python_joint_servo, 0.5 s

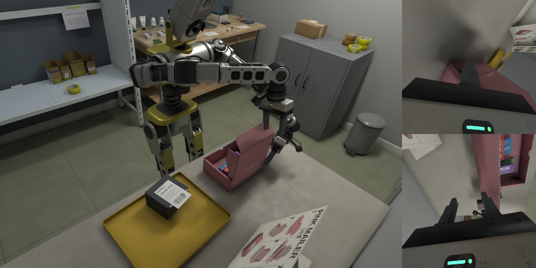R joints 112 4 -107 56 -72 84 -36, 570 -21 1135, 19 -2 -98, -98 8 -19, 55. L joints 59 24 -67 58 -71 62 -150, 554 38 907, 2 -76 -65, 26 -62 74, 0. Torso joints 467. Base. Camera 884 -741 1684, -54 57 -62, 70 71 4
right.servo_j([1.962, 0.067, -1.867, 0.978, -1.255, 1.468, -0.629])
right.gripper.move(0.055)
left.servo_j([1.037, 0.416, -1.164, 1.018, -1.243, 1.073, -2.611])
left.gripper.move(0.000)
torso.move(0.467)
base.move(0.000, 0.000, 0.000)

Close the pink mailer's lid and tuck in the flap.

right.servo_j([1.930, 0.008, -1.869, 0.894, -1.253, 1.475, -0.643])
left.servo_j([1.036, 0.416, -1.163, 1.017, -1.242, 1.074, -2.612])
